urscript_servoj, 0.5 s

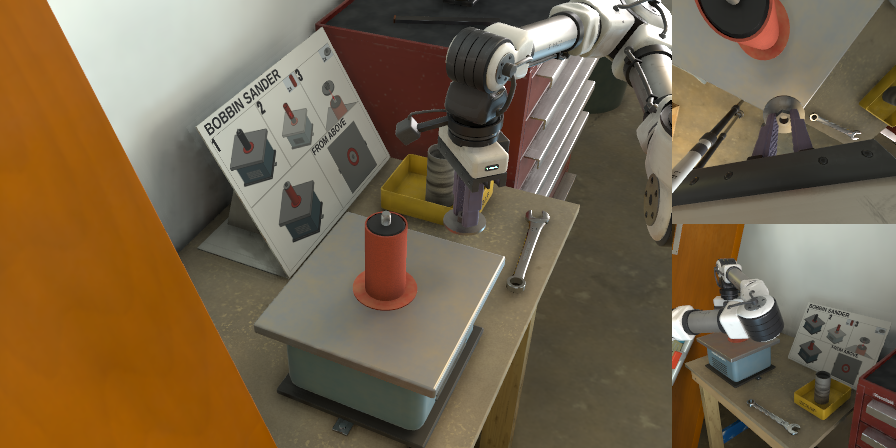R joints 69 97 -66 142 -67 99 -150, 514 13 248, 0 0 -100, 71 -70 0, 18. Torso joints 605. Base. Camera 250 823 877, 40 -69 -61, -88 -48 -3
servoj([1.2112, 1.6844, -1.1519, 2.4768, -1.1677, 1.7302, -2.6148])
rq_move(213)
set_torso([0.605])
set_base([0.000, 0.000, 0.0000])

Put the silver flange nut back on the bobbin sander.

servoj([1.0666, 1.8087, -1.0635, 2.2969, -1.0474, 1.7687, -2.5920])
rq_move(254)
set_base([0.000, 0.000, -0.0001])
